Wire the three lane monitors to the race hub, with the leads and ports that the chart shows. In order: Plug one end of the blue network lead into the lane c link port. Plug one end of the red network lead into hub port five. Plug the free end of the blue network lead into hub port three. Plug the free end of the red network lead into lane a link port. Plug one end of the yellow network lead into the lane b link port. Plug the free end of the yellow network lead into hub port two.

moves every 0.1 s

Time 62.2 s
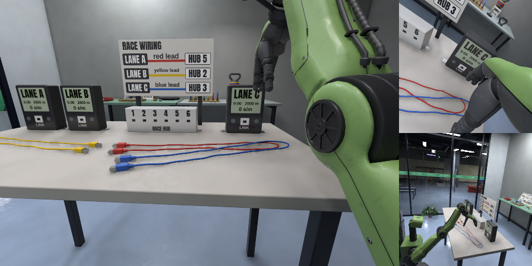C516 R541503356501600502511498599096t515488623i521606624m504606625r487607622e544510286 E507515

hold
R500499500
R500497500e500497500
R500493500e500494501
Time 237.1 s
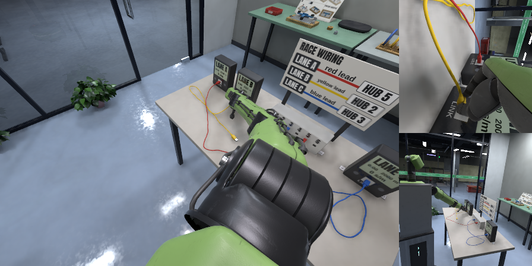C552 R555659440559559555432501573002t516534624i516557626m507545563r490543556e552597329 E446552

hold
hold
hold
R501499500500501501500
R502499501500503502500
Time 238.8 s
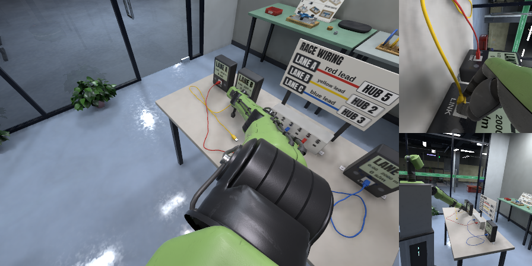C552 R558659442560559554434498575002t516534624i516557626m507545563r490543556e549597331 E446552

R511499506
R512499506501501498500
R514500505t500527489i505472486
R514501504
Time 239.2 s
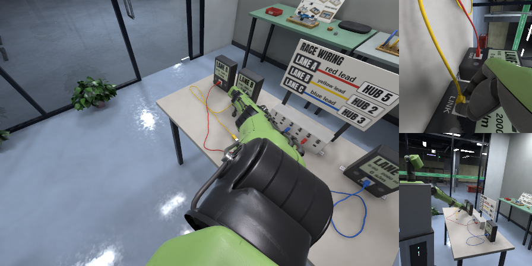C552 R560659444561558554434498575002t518533624i517557625m507545563r490543556e544596335 E446552

Rt500528488i505473486
hold
R512500502
hold
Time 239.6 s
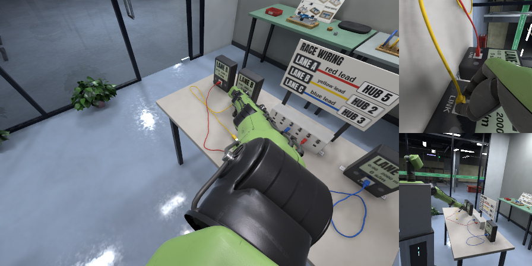C552 R560659444560558554434498575002t518533624i516557625m507545563r490543556e542595335 E446552

hold
R510499502t500526490i504476489
R507499501t499521492i503480491
R505499500t499518494i503482493
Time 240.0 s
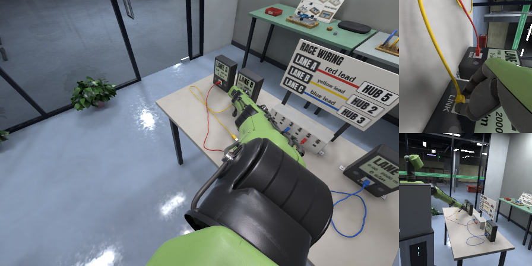C552 R560658444561558554434498575003t520534624i521557626m507545563r490543556e544595334 E446552

R502500498499500500500t497516495i500484494
R498502495t496514496i496485494
R496502494499500500500t498512496i499486494
R496500495t501511497i501486495
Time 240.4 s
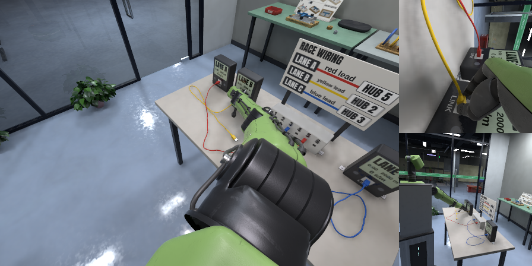C552 R558659442560559554434499575003t515534624i516559626m507545563r490543556e547596331 E446552

Rt503510497i502486495
Ri502486495
R497500498t503509497
Ri502487496
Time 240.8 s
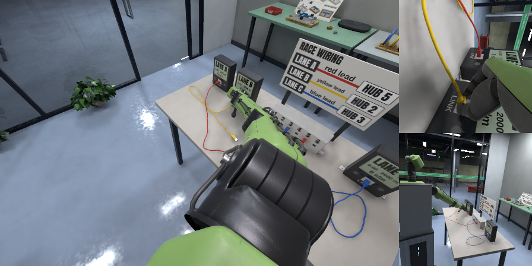C552 R558659442560559553434499575003t515534624i516559626m507545563r490543556e548597331 E446552

hold
Rt503507498i502491497
Rt501503499i501497499
R498500498t500499500i500501500
Rt500498500i499502500
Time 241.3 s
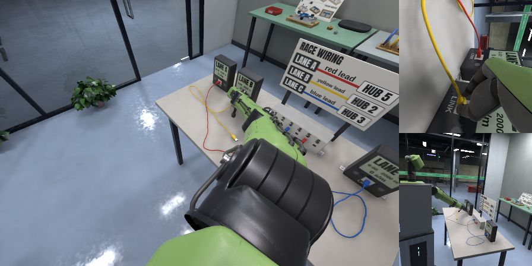C552 R558659442560559553434499575005t516533624i516560626m507545563r490543556e548597331 E446552

Rt500497500i499503500
Rt500496500i499504500
Rt500490500i500510500m500498503r500498504
Rt500492500m500497505r500499505
